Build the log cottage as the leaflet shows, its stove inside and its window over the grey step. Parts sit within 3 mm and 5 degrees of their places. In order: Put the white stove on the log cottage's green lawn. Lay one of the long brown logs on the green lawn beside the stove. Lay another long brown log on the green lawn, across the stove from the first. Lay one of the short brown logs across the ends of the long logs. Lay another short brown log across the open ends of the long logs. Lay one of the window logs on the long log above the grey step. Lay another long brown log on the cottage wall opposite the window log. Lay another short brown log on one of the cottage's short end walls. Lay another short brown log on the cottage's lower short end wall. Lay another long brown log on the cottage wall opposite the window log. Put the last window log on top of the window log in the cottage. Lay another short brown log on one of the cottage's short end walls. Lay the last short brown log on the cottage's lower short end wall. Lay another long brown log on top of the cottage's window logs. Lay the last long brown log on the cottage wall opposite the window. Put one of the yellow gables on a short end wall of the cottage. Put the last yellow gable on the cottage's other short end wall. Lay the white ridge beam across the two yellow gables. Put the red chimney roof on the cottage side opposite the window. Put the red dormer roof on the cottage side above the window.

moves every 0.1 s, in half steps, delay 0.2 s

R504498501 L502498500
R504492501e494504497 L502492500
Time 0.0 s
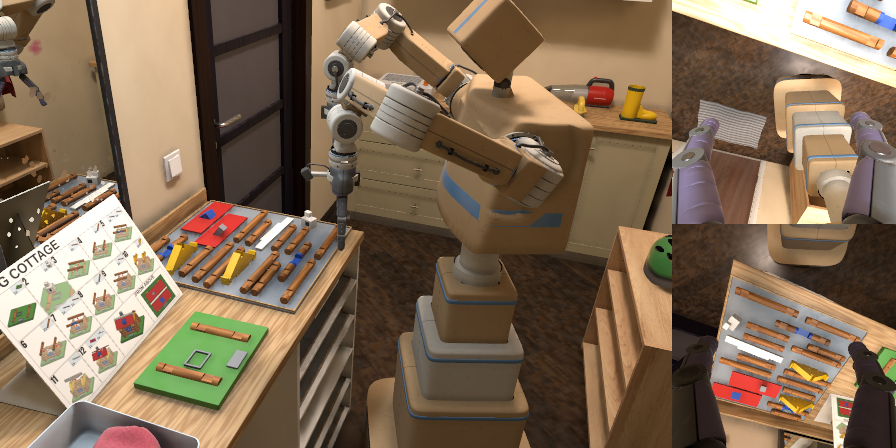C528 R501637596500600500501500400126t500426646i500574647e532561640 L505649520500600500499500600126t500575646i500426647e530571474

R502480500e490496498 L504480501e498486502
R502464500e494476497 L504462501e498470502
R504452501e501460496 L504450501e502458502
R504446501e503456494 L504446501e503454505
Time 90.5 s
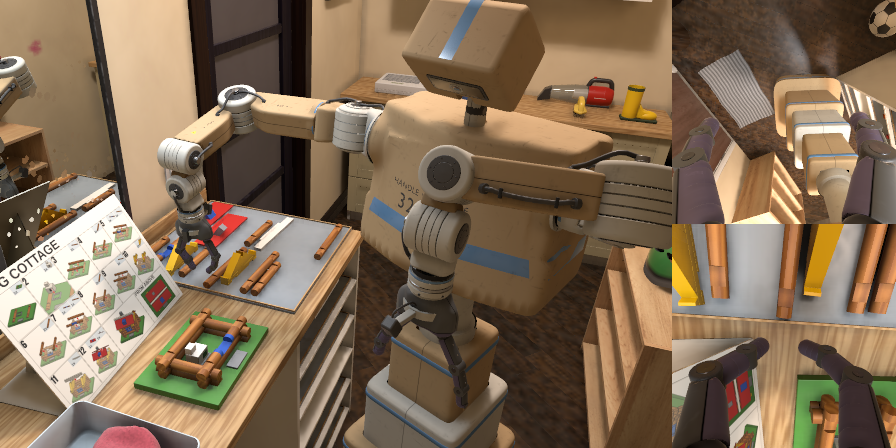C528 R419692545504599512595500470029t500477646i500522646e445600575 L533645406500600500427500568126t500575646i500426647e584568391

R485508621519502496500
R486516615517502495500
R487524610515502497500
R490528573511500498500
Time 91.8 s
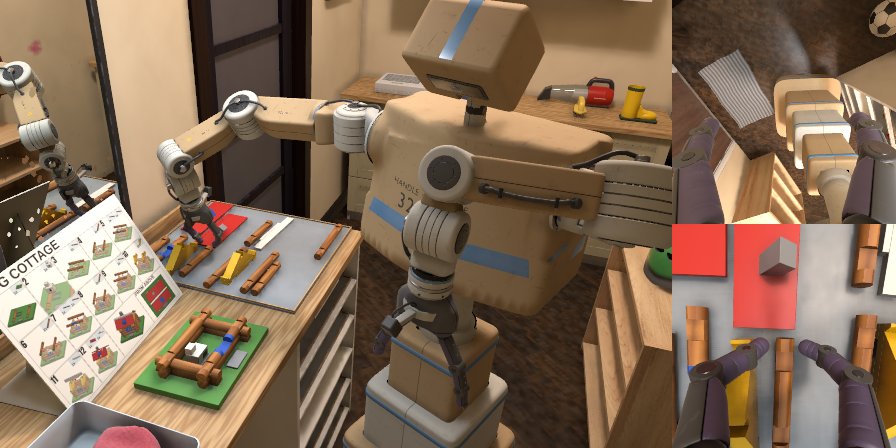C528 R412701590511594532595500468029t500477646i500522646e447605579 L533645406500600500427500568126t500575646i500426647e584568391

hold
R504496499
hold
hold
R504506501
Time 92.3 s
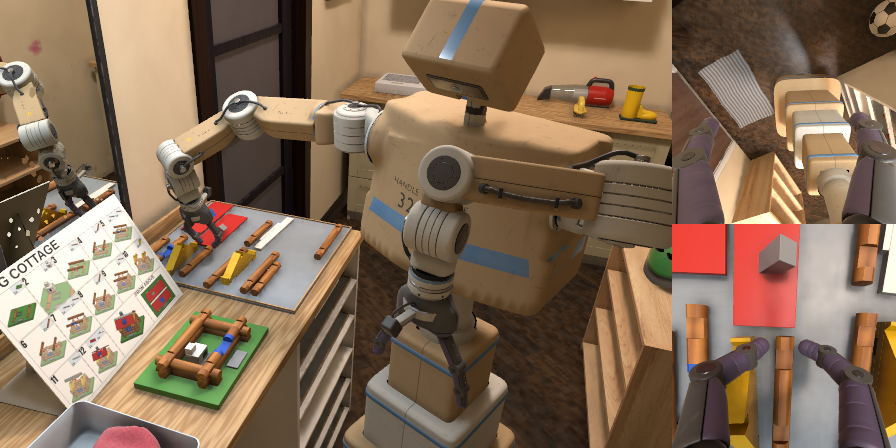C528 R412701589511594532595500468029t500477646i500522646e447605579 L533645406500600500427500568126t500575646i500426647e584568391

R506516501
R504520501
R502516500500500500500
R504512501
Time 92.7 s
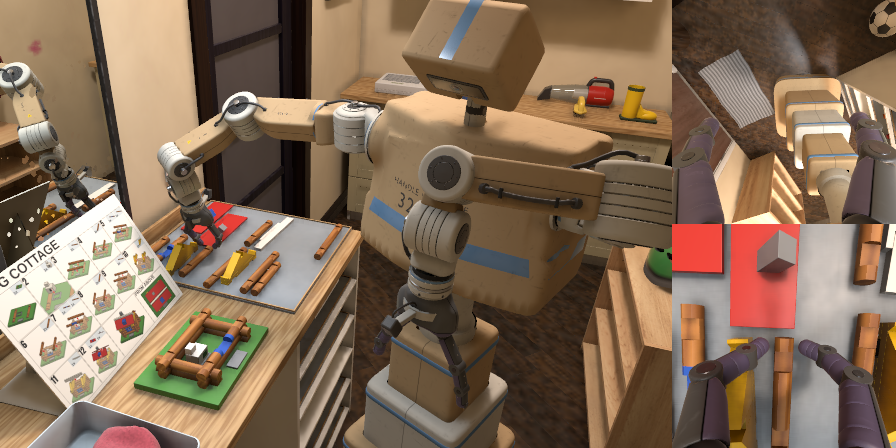C528 R413703590511594532595500468029t500477646i500522646e447606578 L533645406500600500427500568126t500575646i500426647e584568391

R504506499
hold
R502498500
hold
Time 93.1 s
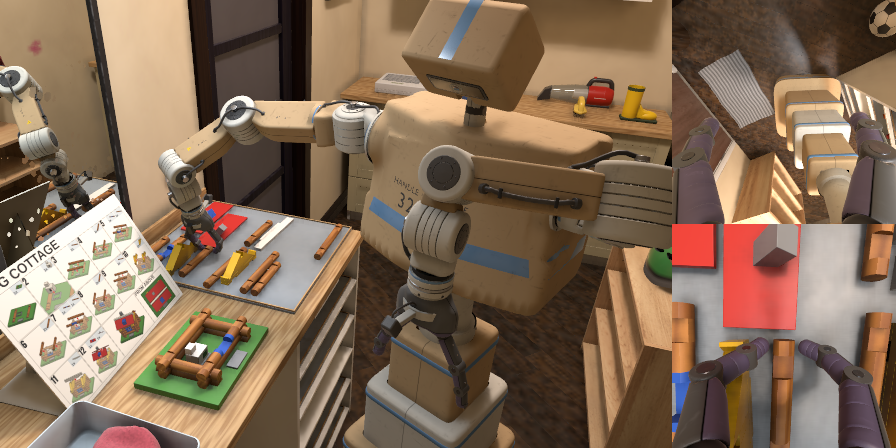C528 R413707590511594532595500468029t500477646i500522646e446608576 L533645406500600500427500568126t500575646i500426647e584568391

hold
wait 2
Rt500505500i500495500
hold
Rt500505500
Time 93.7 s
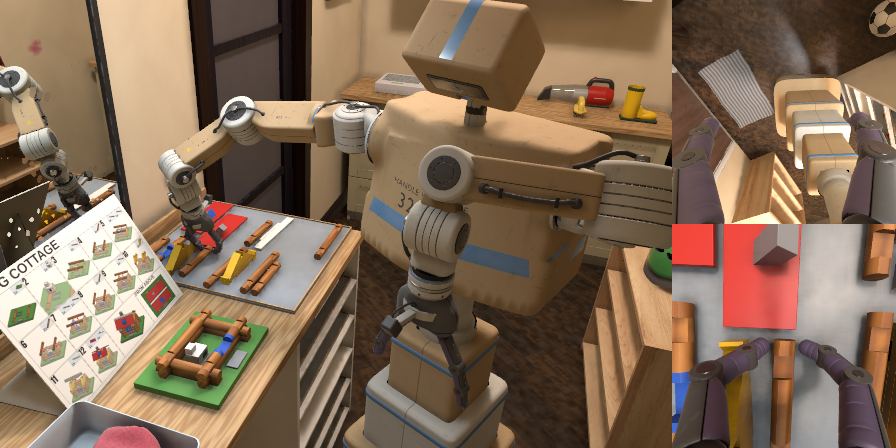C528 R413707590511594532595500468028t500478646i500522646e446608576 L533645406500600500427500568126t500575646i500426647e584568391

Rt500505500i500495500
Rt500505500i500495500
Rt500503499i500496499
Rt500508496i500488495
R504494501t500513494i500481491
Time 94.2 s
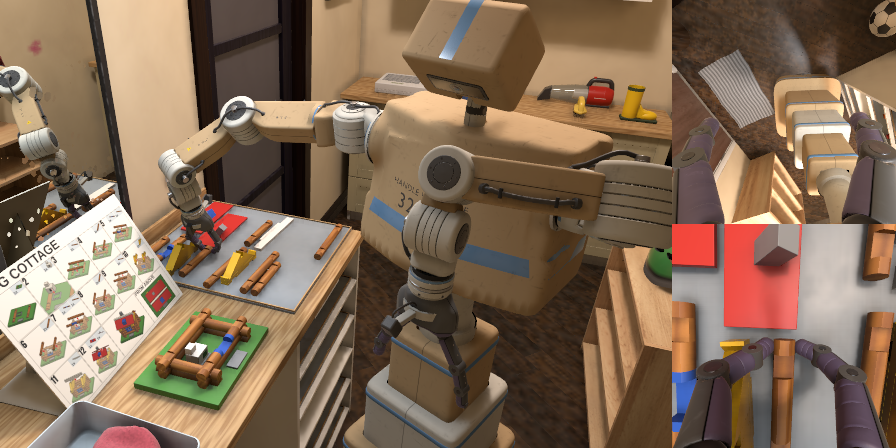C528 R412707590511594532595500468019t500482647i500518647e446608576 L533645406500600500427500568126t500575646i500426647e584568391

R504486501t500512495i500483493
R504474499t500507497i500490496
R504462499t500506498i500492497
R504466499
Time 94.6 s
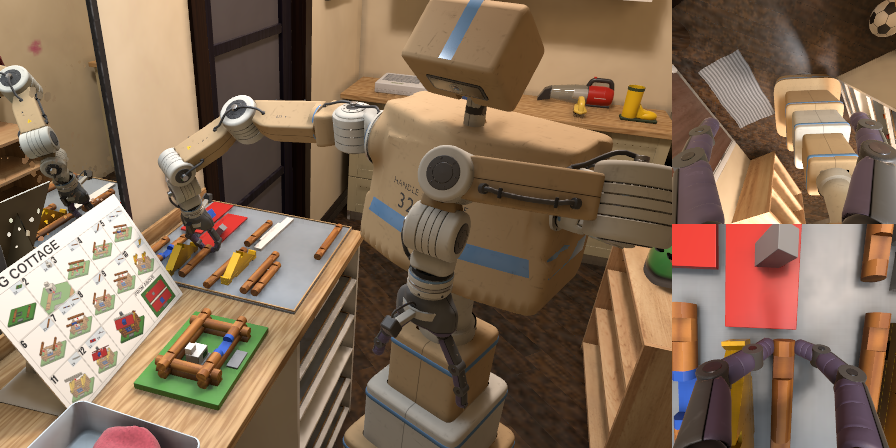C528 R413705590511594532595500468016t500483646i500516646e447607577 L533645406500600500427500568126t500575646i500426647e584568391

R504482501i500491497
Rt500506498
hold
hold
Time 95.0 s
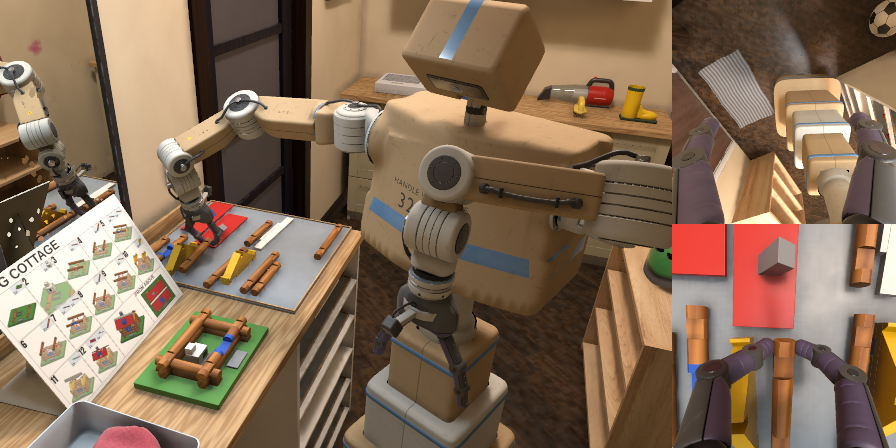C528 R413701590511594532595500468017t500483646i500517646e448605579 L533645406500600500427500568126t500575646i500426647e584568391

R504480489498496500500
R504466470496488499500
R504462438494476499500
R505466407493464497500
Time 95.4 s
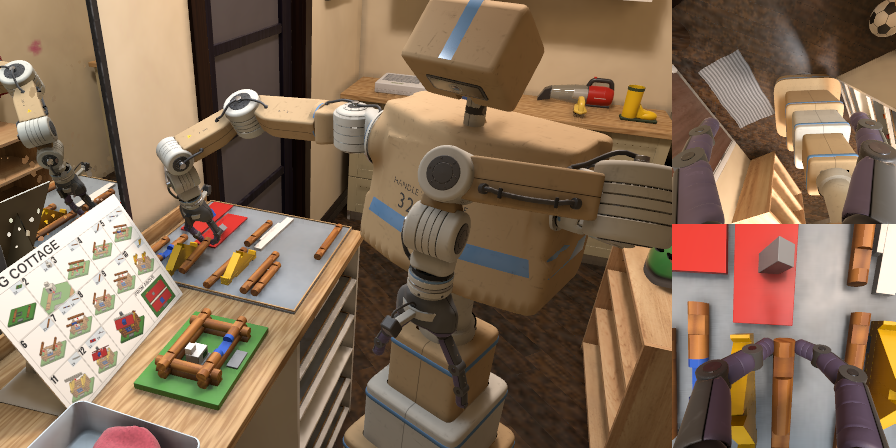C528 R413698588510594532595500470017t500483646i500517646e448604580 L533645406500600500427500568126t500575646i500426647e584568391

R504476393491458496500t500508497i500488496
R504484385491456496500t500510497i500486495
R504486383491454496500t500508497i500488496e475488448
R505488387490456498500t500506498i500491497e478484447
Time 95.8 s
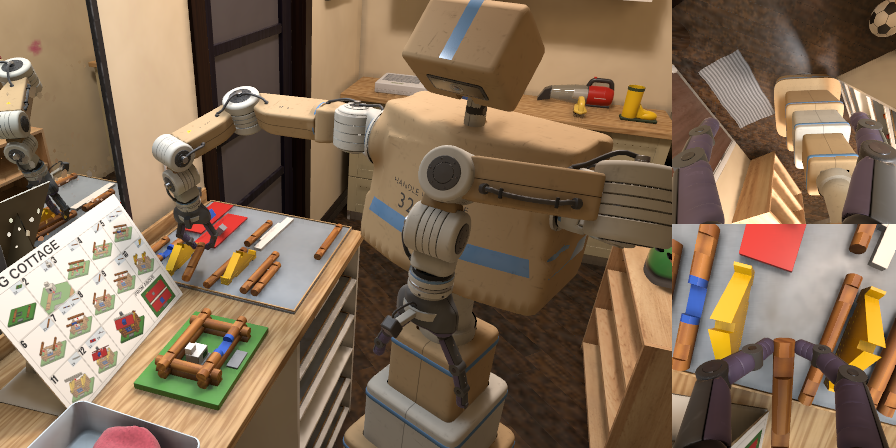C528 R413693567504596528600497497017t500483646i500517646e447602578 L533645405500600500427500568126t500575646i500426647e584568391

R505488387492456500500i500492497e477482441
R505488387492454498500i500490497e483486432
R503488387494454499500i500491497e482490425
R503490387494456501500i500490497e488492422
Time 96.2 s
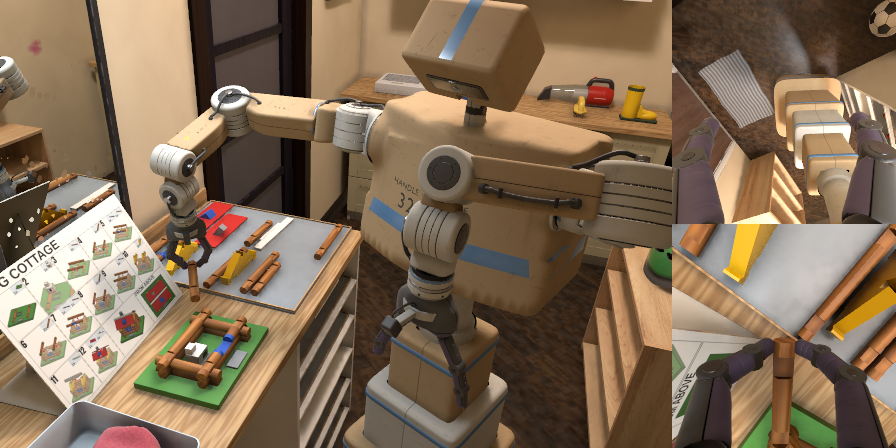C528 R413691542496597522595497532017t500483646i500517646e442599567 L533645406500600500427500568126t500575646i500426647e584568391

R504490383495454503500i500491497
R505488387495454503500i500490496
R505488387497454504500i500491497
R505488387497454504500i500490496
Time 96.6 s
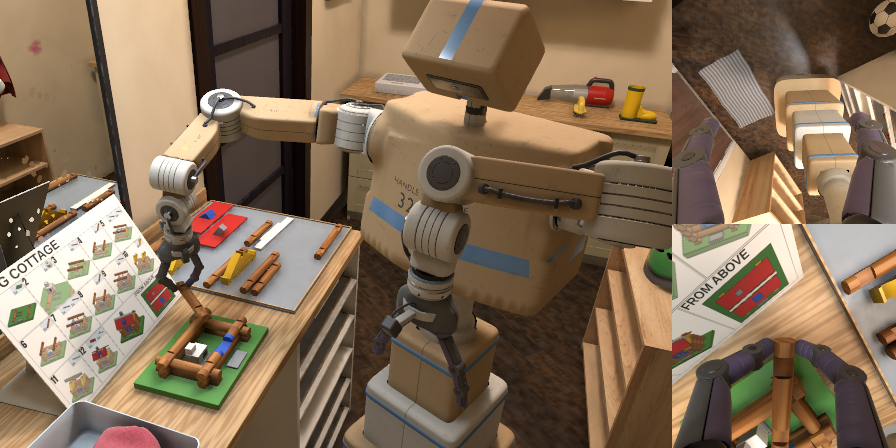C528 R413689516488598517578499562017t500483646i500517646e439597550 L533645406500600500427500568126t500575646i500426647e584568391

R505490387497456504500i500491497
R504492385499454506500
R503500389501456506500i500490497
R505508399501462506500
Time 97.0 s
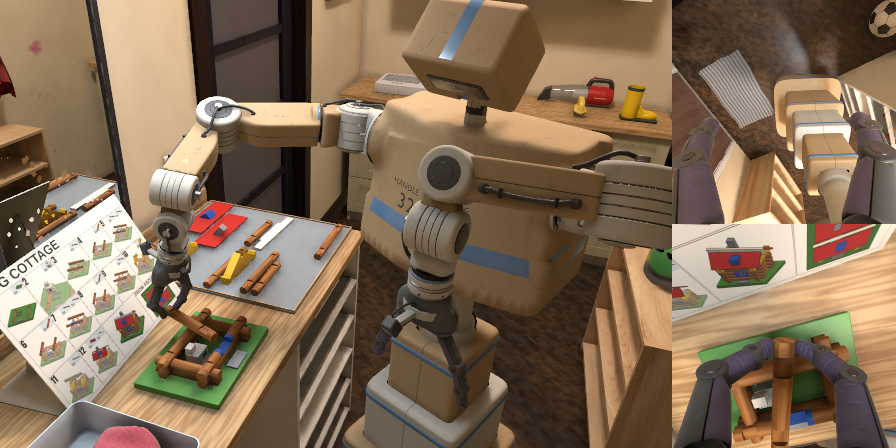C528 R414688491482598510552501585017t500483646i500517646e441596532 L533645406500600500427500568126t500575646i500426647e584568392

R506516426499474506500t500508497i500488496
R504520460499486504500t500509496i500486494
R501516486t500511496i500484494
Rt500509497i500486495
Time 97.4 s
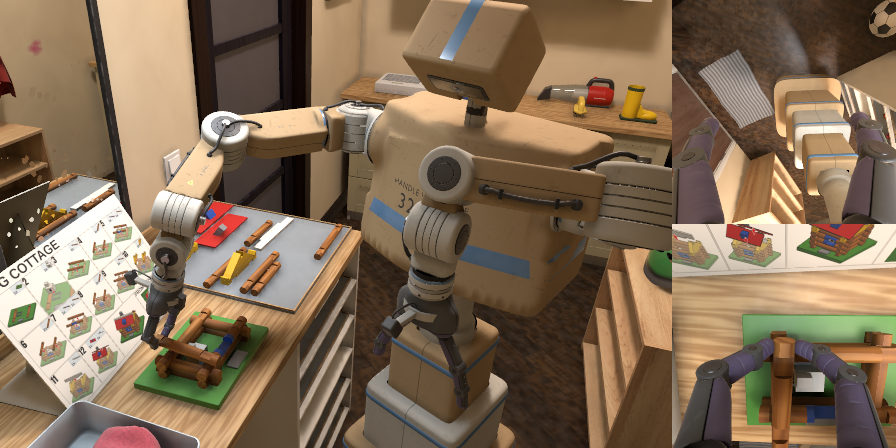C528 R414691472476597506530501595017t500483646i500517646e446598514 L533645405500600500427500568126t500575646i500426647e584568392

Rt500505498i500492497
hold
hold
hold
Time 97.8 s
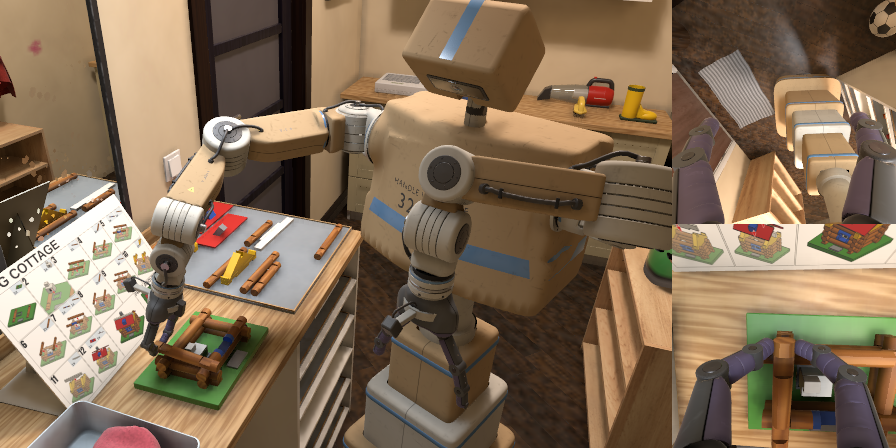C528 R414693471476597506529502596017t500483646i500517646e448600511 L533645405500600500427500568126t500575646i500426647e584568392

R503496505
R503496507
hold
hold
hold
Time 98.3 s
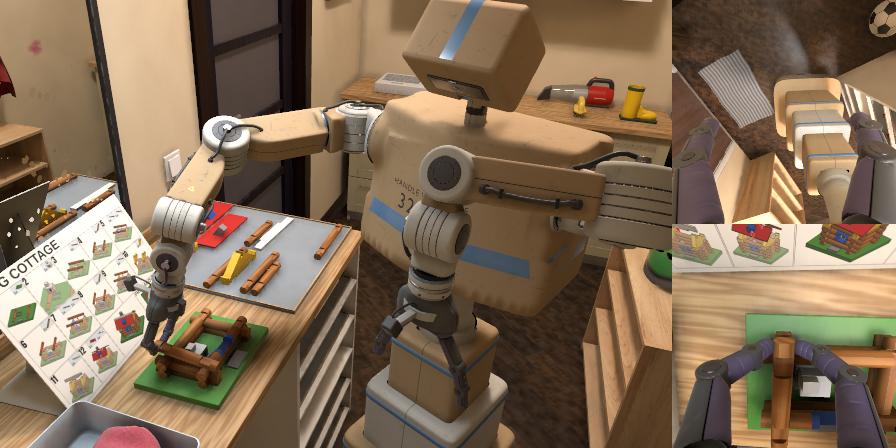C528 R414693471476597506529502596017t500483646i500517646e447600512 L533645405500600500427500568126t500575646i500426647e584568392

R502502500500500488500
R500508500502498480500
R500510500501498484500
R504510501
R506510503
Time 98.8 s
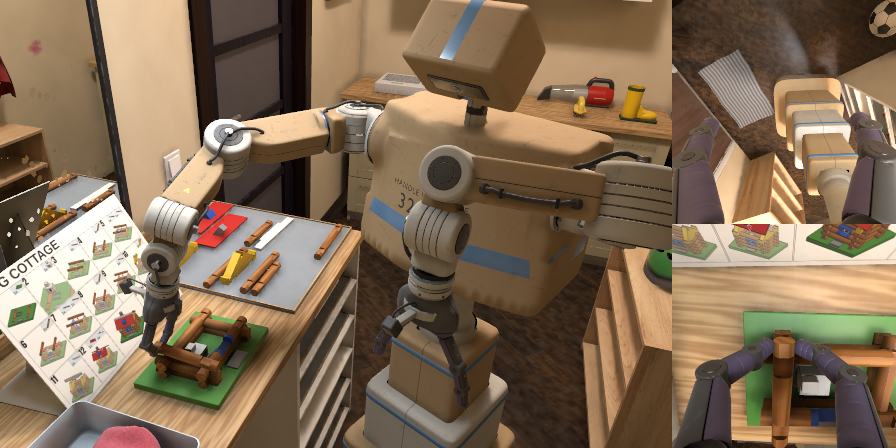C528 R414694471483598506528499596017t500483646i500517646e449601510 L533645405500600500427500568126t500575646i500426647e584568392

R504508503
hold
hold
hold
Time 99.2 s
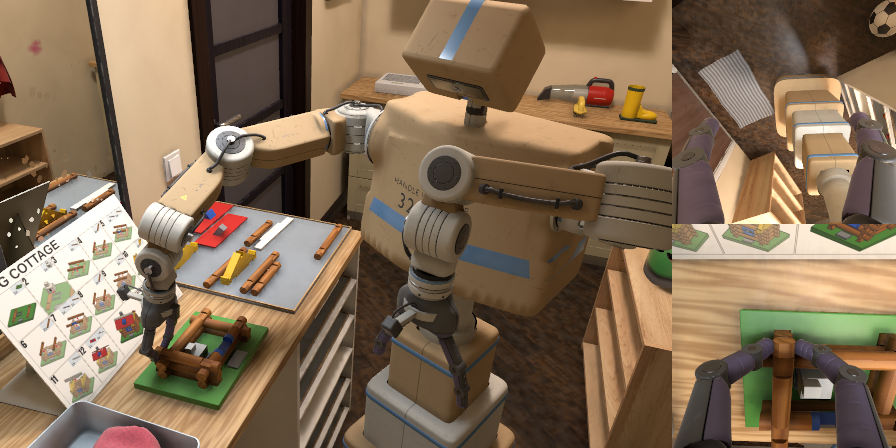C528 R414697471486599506528498596017t500483646i500517646e450604508 L533645406500600500427500568126t500575646i500426647e584568392

Rt500503499i500496499
Rt500499500i500499500
Rt500498500i500502500
Rt500497500i500503500
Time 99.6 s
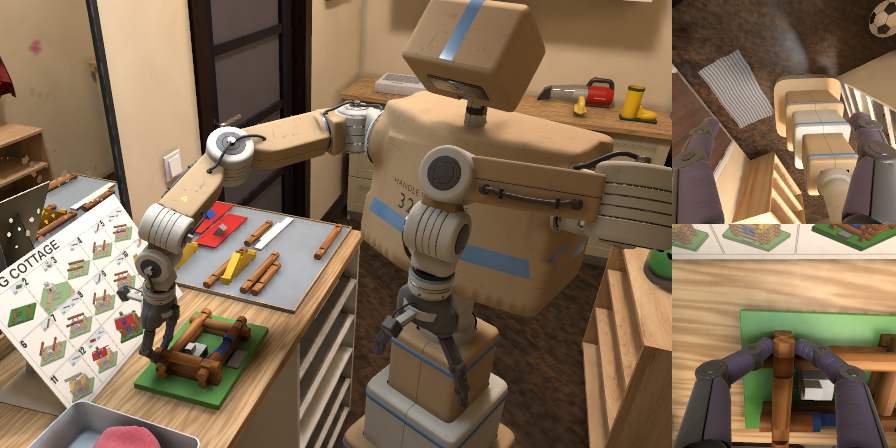C528 R413697471486599506528498596018t500483646i500517646e450604508 L533645405500600500427500568126t500575646i500426647e584568392

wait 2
R504494503t500499500
R504490503
R506480503i500501500
R506468503
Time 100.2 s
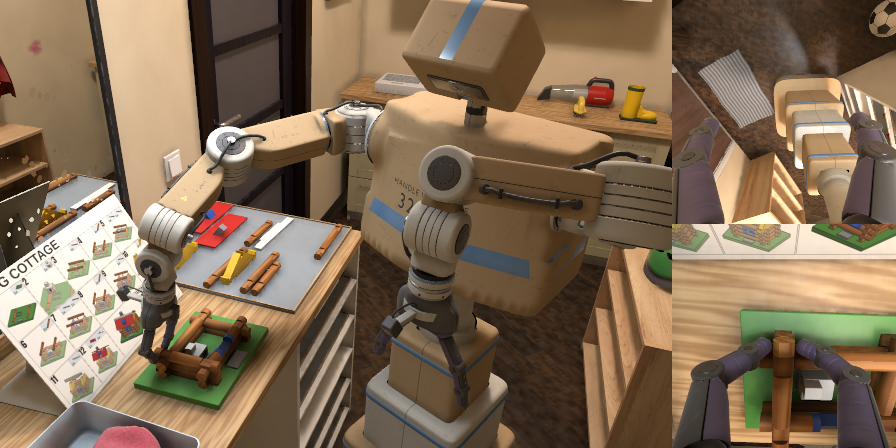C528 R413697471486599506528498596024t500479646i500520647e450604508 L533645405500600500427500568126t500575646i500426647e584568392

R512460523498510500500
R528456556496528499500
R540466589492544498500e460468604 Le496504501
R550486611490556498500e467480622
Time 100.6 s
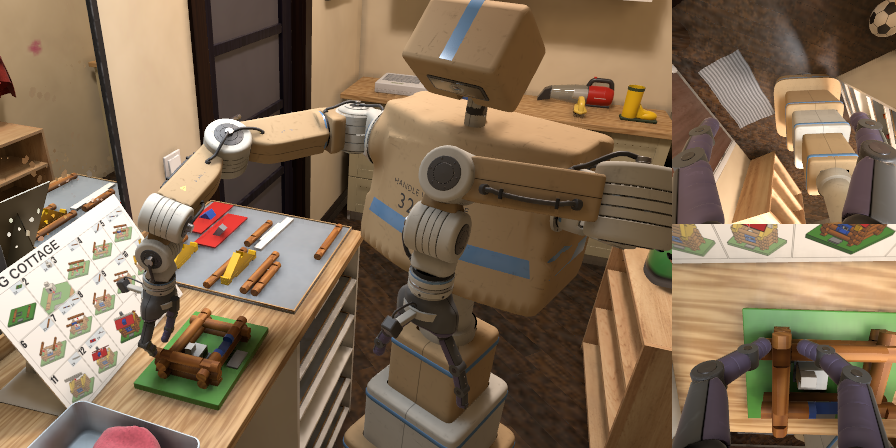C528 R414691472486599506531499595026t500479646i500521647e447599512 L533645405500600500427500568126t500575646i500426647e584568392

R557504619491562496500
R557508617493562495500
R560512621493564493500
R559510615493562495500
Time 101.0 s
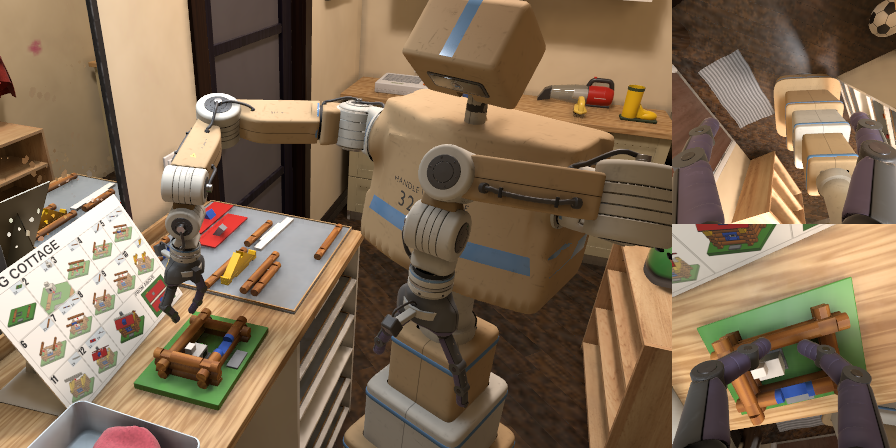C528 R424687494488599504564505577026t500479646i500521647e440595538 L533645406500600500427500568126t500575646i500426647e584567391

R563512616495562495500
R566512614495564493500
R566510612495564493500
R570512615497564493500
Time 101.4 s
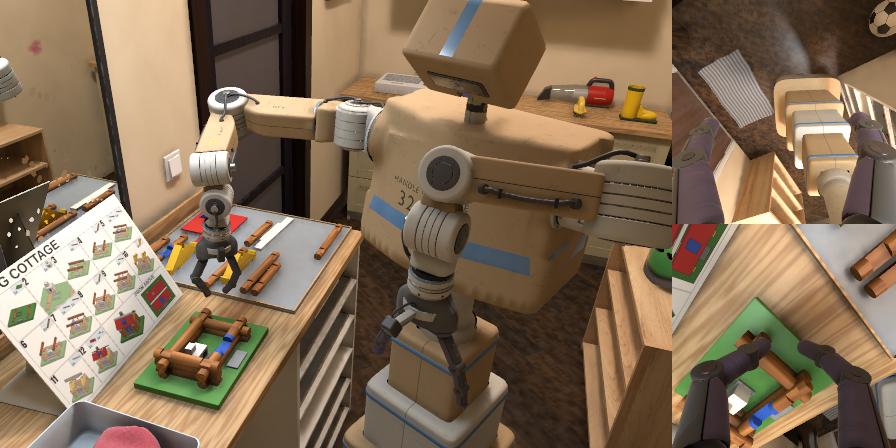C528 R436690519493600502592506539026t500479646i500521647e442599565 L533645406500600500427500568126t500575646i500426647e584567391

R568516611497562493500e571518607
R564522604497558493500e581514597
R553528585499546496500e573512575
R533530551500526498500e540506536
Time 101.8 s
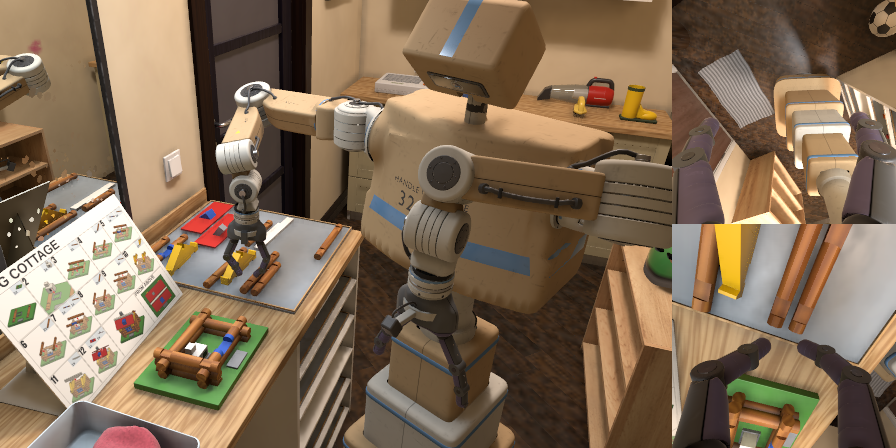C528 R450694544498600501600503492026t500479646i500521647e455602591 L533645406500600500427500568126t500575646i500426647e584568391

R517526528500512498500e516500513
hold
R504500503500502500500
hold
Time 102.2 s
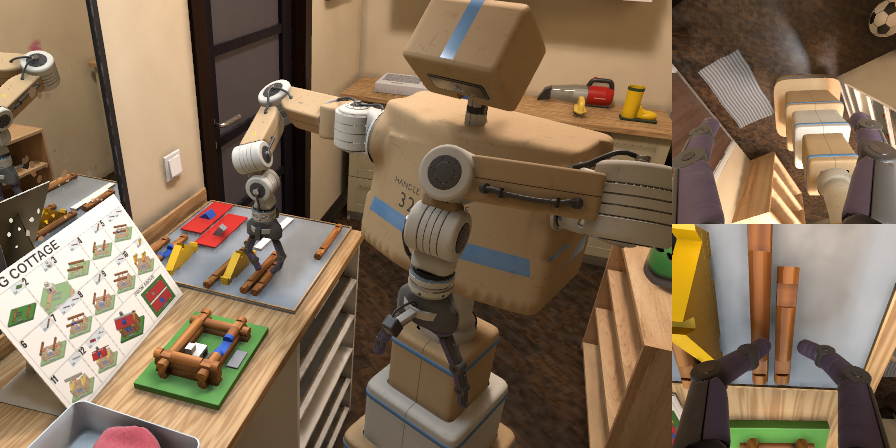C528 R458700557500600500595500469026t500479646i500521647e466603602 L533645406500600500427500568126t500575646i500426647e584568391

hold
hold
hold
R503498496
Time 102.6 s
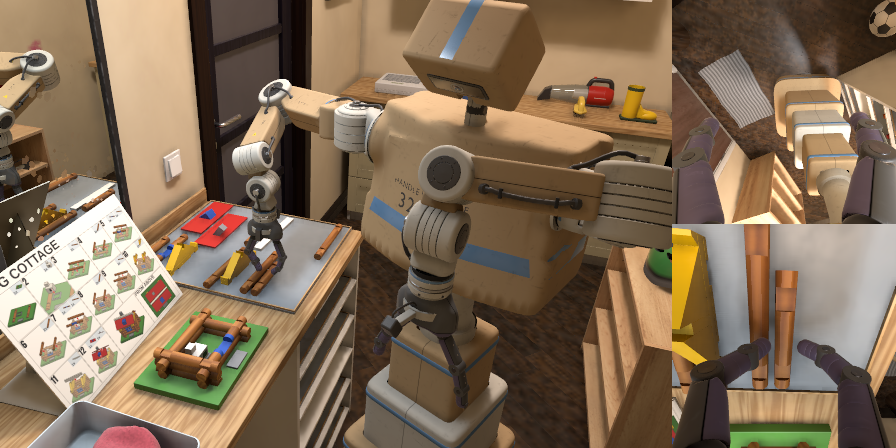C528 R458701557500600500595500468026t500479646i500521647e466603602 L533645406500600500427500568126t500575646i500426647e584568391

hold
hold
hold
R509500498
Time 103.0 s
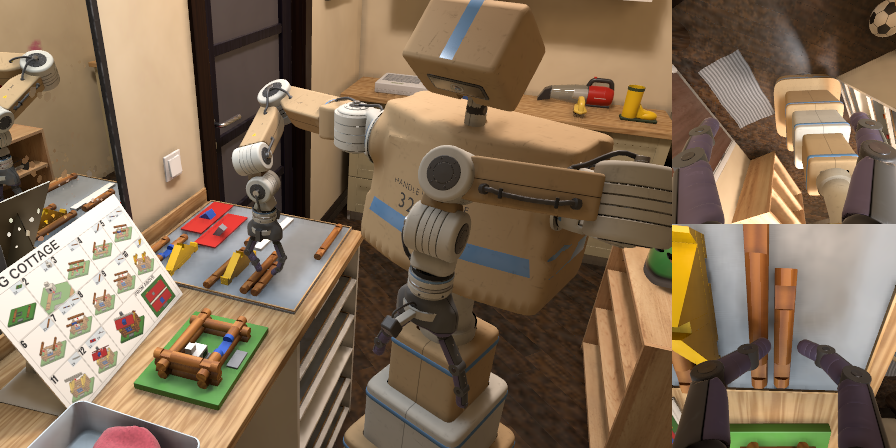C528 R458701556500600500595500468026t500479646i500521647e465603601 L533645406500600500427500568126t500575646i500426647e584568391

R513506496
R511510498
R506510499
R507506497
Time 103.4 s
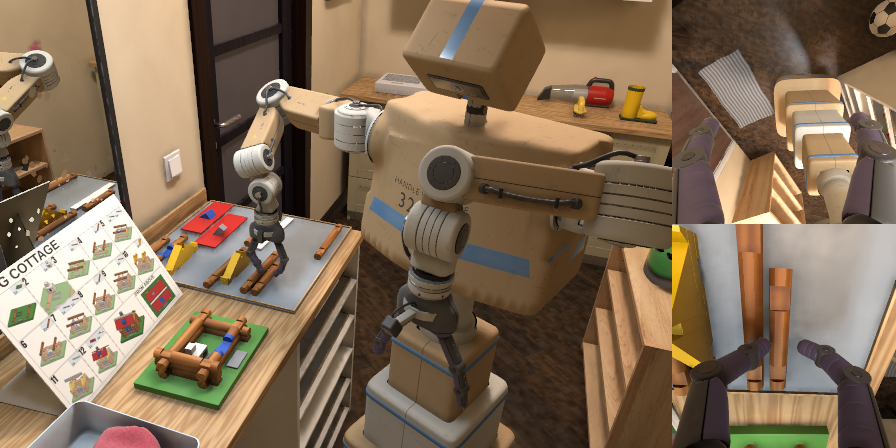C528 R460702556500600500595500468026t500479646i500521647e465603601 L533645406500600500427500568126t500575646i500426647e584568391

R511500496
R520496494
R522496494
R511492498
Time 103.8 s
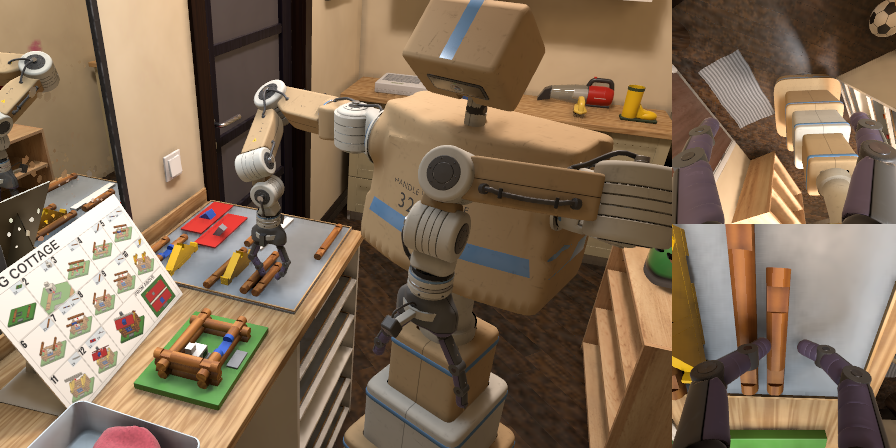C528 R461704555500600500595500468026t500479646i500521647e464603600 L533645406500600500427500568126t500575646i500426647e584568391

R500486502
R493484503
R491484502
R496488501
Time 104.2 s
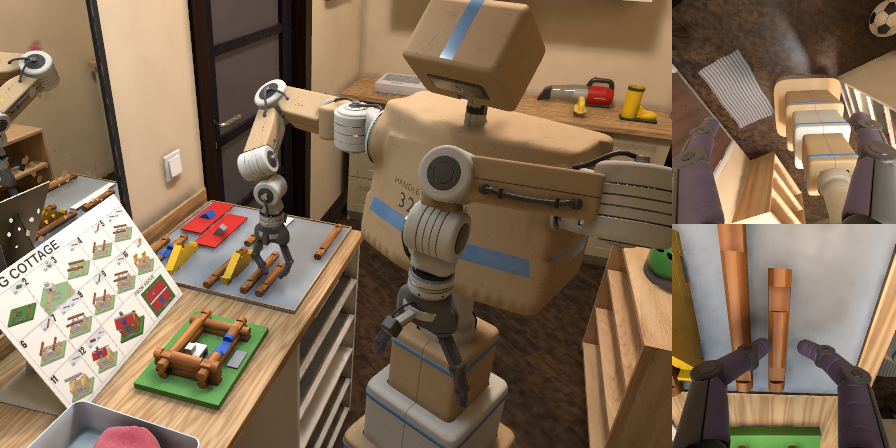C528 R462702555500600500595500468026t500479646i500521647e464603600 L533645406500600500427500568126t500575646i500426647e584568391

hold
hold
hold
R502508500
R500520500500502500500
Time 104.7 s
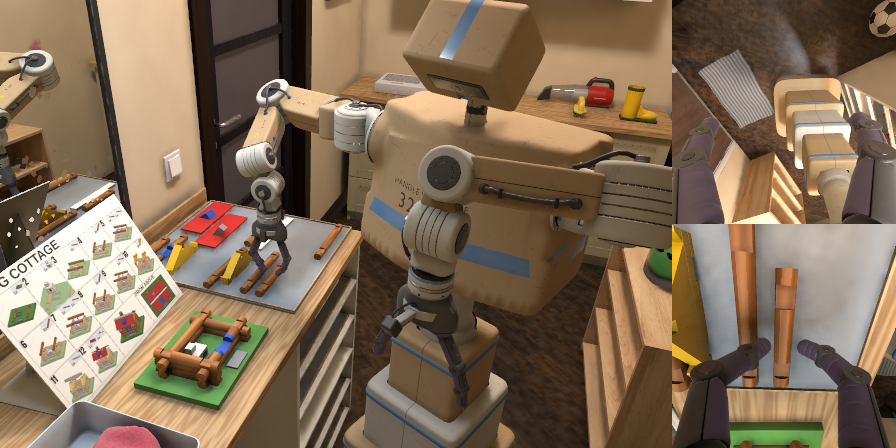C528 R461701555500600500595500468026t500479646i500521647e465603601 L533645406500600500427500568126t500575646i500426647e584568391

R500522500
R502518500
R504512501
R504506501
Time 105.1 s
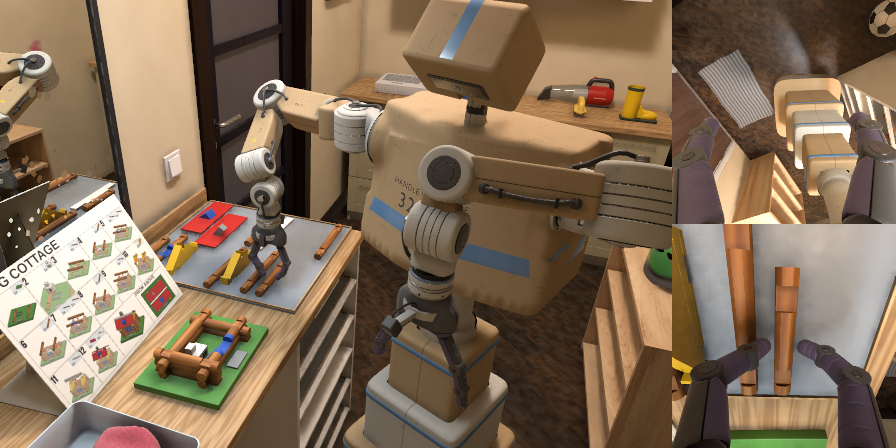C528 R461704555500600500594500467026t500479646i500521647e463603599 L533645406500600500427500568126t500575646i500426647e584568391

R502502500
hold
hold
hold
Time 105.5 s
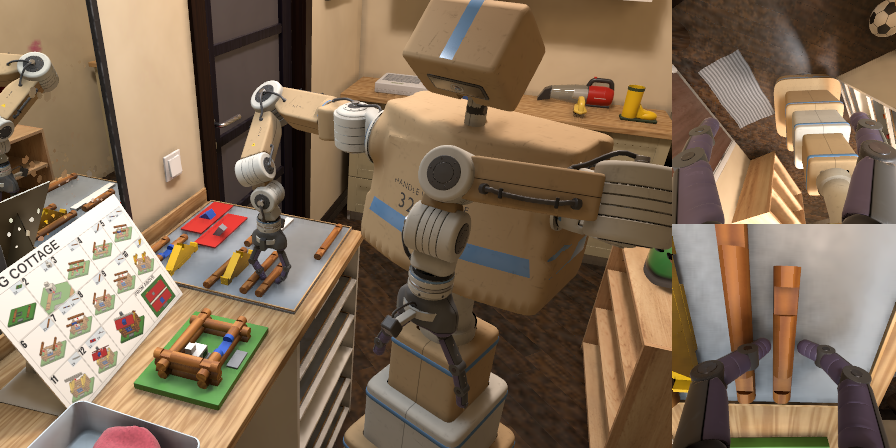C528 R461707555500600500594500467026t500479646i500521647e462604598 L533645406500600500427500568126t500575646i500426647e584568391

Rt500505500i500495500
hold
Rt500505500i500495500
Rt500501500i500499500
Rt500505498i500491497
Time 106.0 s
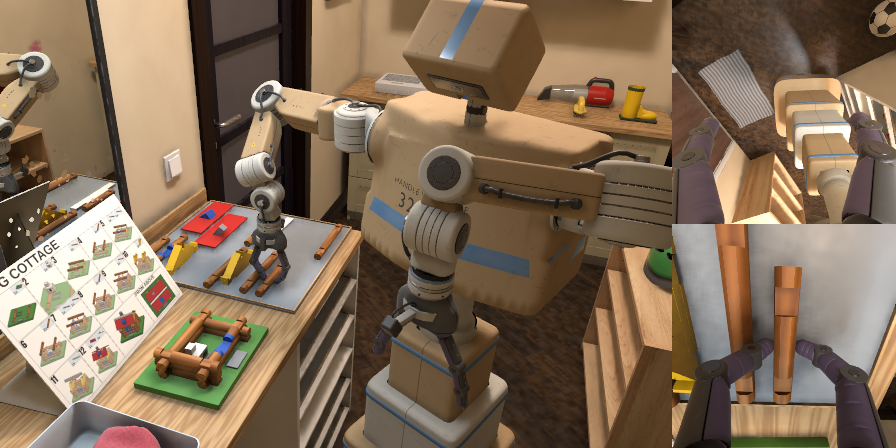C528 R461707555500600500594500467019t500483646i500518647e462604598 L533645406500600500427500568126t500575646i500426647e584568391

Rt500511495i500483493
Rt500514494i500479491
hold
Rt500513495i500479491
hold
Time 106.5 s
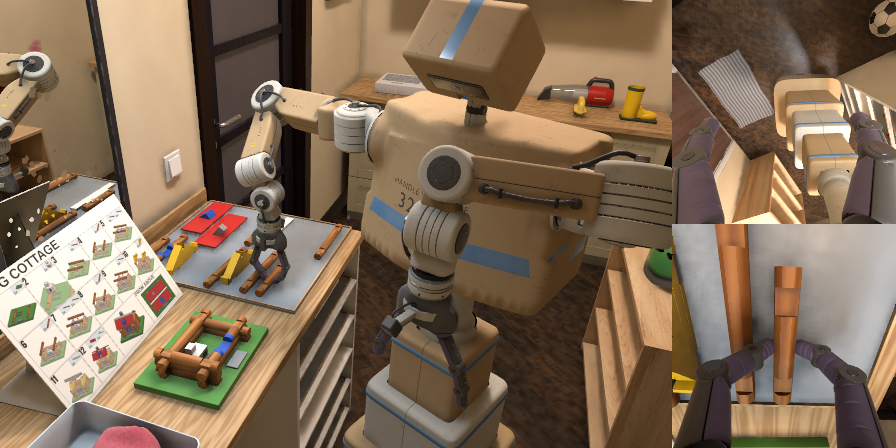C528 R461707555500600500594500467016t500484645i500517646e462604598 L533645406500600500427500568126t500575646i500426647e584568391

hold
R502490500
R502480500
R502468500
R504462501
R504474501
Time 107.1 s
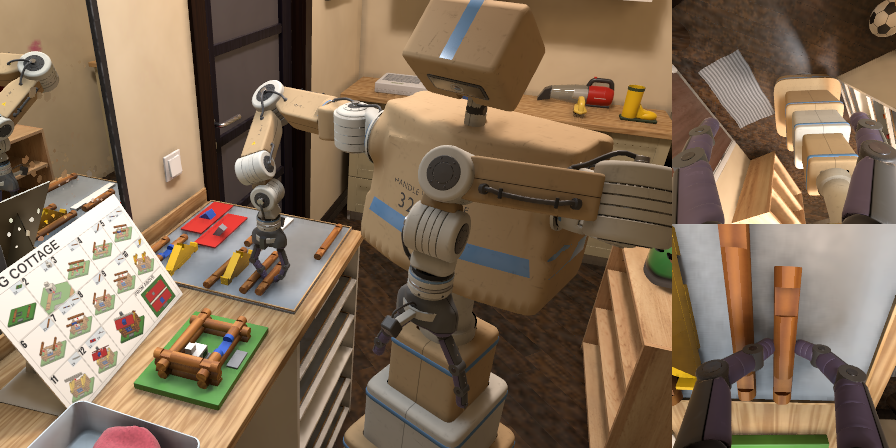C528 R461705555500600500594500467016t500484645i500516646e463603599 L533645406500600500427500568126t500575646i500426647e584568391

hold
hold
hold
R495482493500490500500
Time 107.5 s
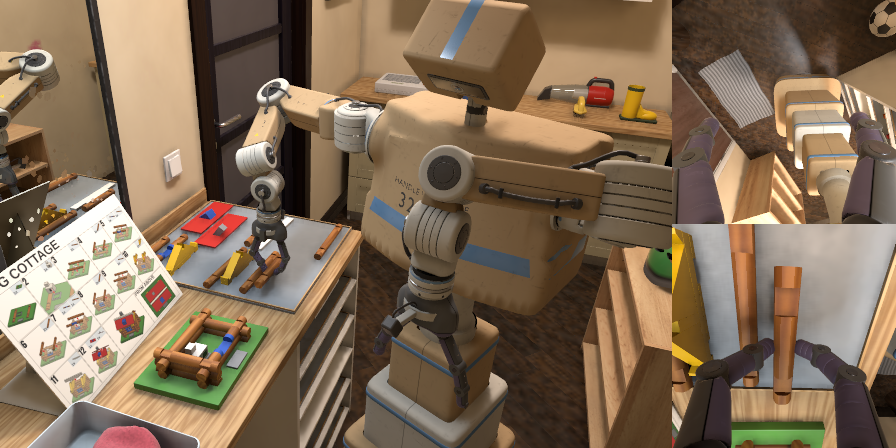C528 R461700555500600500594500467016t500484645i500516646e465603601 L533645406500600500427500568126t500575646i500426647e584568391

R485468483500480500500
R470466466500466500500
R458472451500452500500
R450478444500446500500
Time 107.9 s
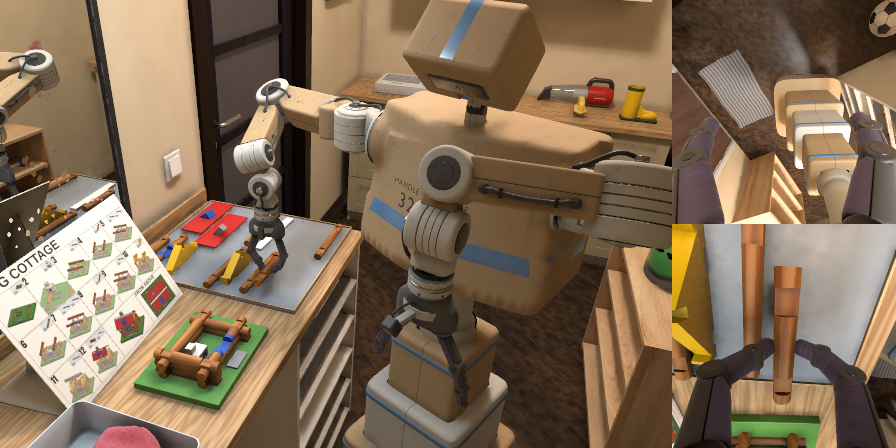C528 R459697554500600500597500474016t500484645i500516646e464603600 L533645406500600500427500568126t500575646i500426647e584568391

R446482443500444502500
R446486441500442502500
R448488441502444502500
R451488438502444502500
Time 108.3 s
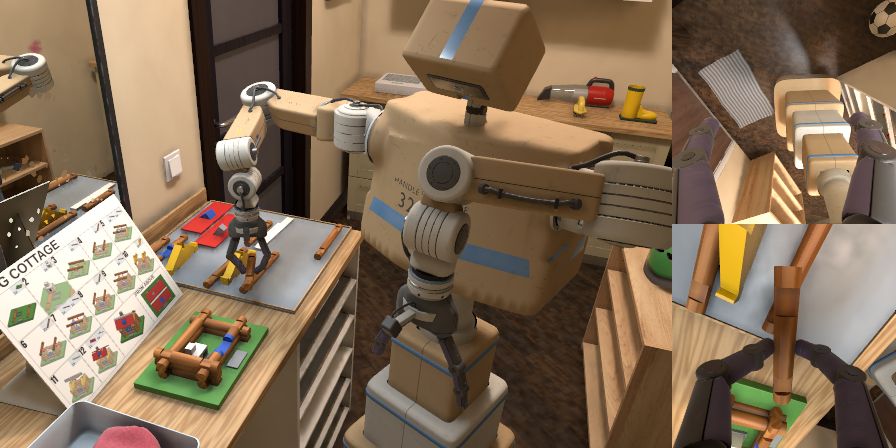C528 R448693542500600500599500512016t500484645i500516646e454602590 L533645405500600500427500568126t500575646i500426647e584568391

R457488435500444502500
R464486430500444502500
R473486426500444502500
R490484423500442502500e474482424
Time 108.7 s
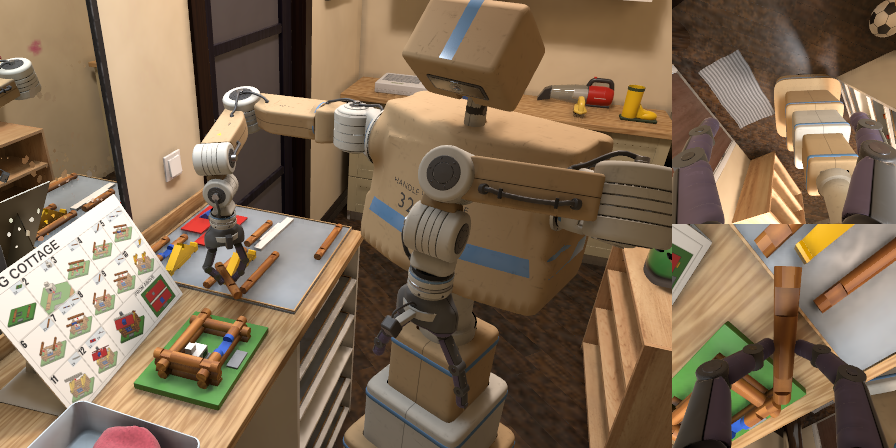C528 R437691528500600501585500553016t500484645i500516646e446602576 L533645406500600500427500568126t500575646i500426647e584568391

R506484424500444502500e480476423
R521490425500446502500e486486424
R530502430500448500500e488492426
R524516450500462500500e493506442
